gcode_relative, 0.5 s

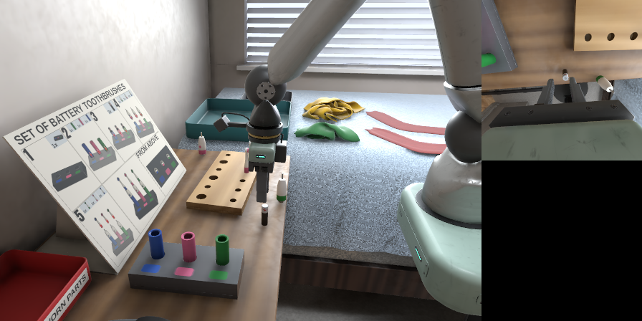R 448 54 89, 0 0 -100, 0 -100 0, 30. Base. Camera 386 698 467, 15 -89 -43, -99 -16 -1

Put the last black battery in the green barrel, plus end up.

G91 G1 X-4.3 Y-6.7 Z-12.6
